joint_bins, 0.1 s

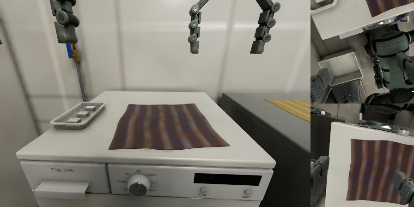R joints 157 23 -126 80 -33 102 -135, 466 -122 223, 0 0 -100, 3 100 0, 109. L joints -10 142 54 96 149 -108 42, 361 191 236, 0 0 -100, -9 -100 0, 112. Torso joints 173. Camera 161 5 224, 93 4 -35, 5 -100 0

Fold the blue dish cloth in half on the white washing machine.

127 131 130 132 126 127 137 152 123 127 133 130 125 130 112 158 128
